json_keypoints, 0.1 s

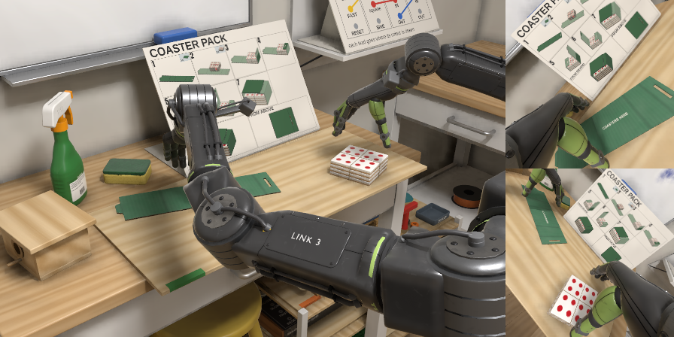R 559 -204 100, -1 0 -100, 96 29 -1, 96, tips 15 -12 123, 21 106 124, 4 106 125, -13 107 122, -28 104 102. L 701 136 63, 0 0 -100, -94 33 0, 96, tips 15 12 123, 21 -106 124, 4 -106 125, -13 -107 122, -28 -104 102. Base. Camera -166 672 615, 69 -55 -47, -62 -78 0
{"right": {"points": [559.8, -204.0, 219.7, 503.5, -220.6, 100.1, 614.6, -187.2, 99.3], "thumb": [15.0, -12.0, 123.1], "index": [21.1, 105.7, 124.2], "middle": [4.0, 106.3, 125.3], "ring": [-12.5, 106.8, 121.6], "little": [-28.2, 104.4, 102.2]}, "left": {"points": [700.8, 136.0, 182.9, 646.0, 155.3, 63.0, 755.5, 117.1, 62.9], "thumb": [15.0, 12.0, 123.1], "index": [21.1, -105.7, 124.2], "middle": [4.0, -106.2, 125.3], "ring": [-12.6, -106.9, 121.5], "little": [-28.2, -104.4, 102.2]}, "base": [0.0, 0.0, 0.000]}

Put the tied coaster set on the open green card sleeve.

{"right": {"points": [560.3, -204.1, 206.9, 504.8, -220.5, 86.9, 615.9, -187.0, 87.0], "thumb": [14.9, -11.9, 123.1], "index": [21.1, 105.6, 124.3], "middle": [3.9, 106.2, 125.3], "ring": [-12.6, 106.7, 121.6], "little": [-28.2, 104.3, 102.2]}, "left": {"points": [702.2, 136.6, 173.5, 647.4, 155.9, 53.5, 756.9, 117.7, 53.4]}, "base": [0.2, 0.0, 0.000]}
